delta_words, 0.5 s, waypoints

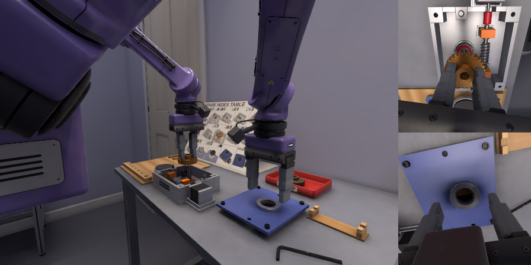R 149 190 421, 0 100 1, 60 0 -80, 70. L -40 147 591, -1 100 1, -90 0 -44, 27. Base. Camera 253, 0 14 99, 100 2 0

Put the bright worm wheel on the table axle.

R right 0 tipnear 1 L right 2 near 5 tipnear 1 close 27 B500500500
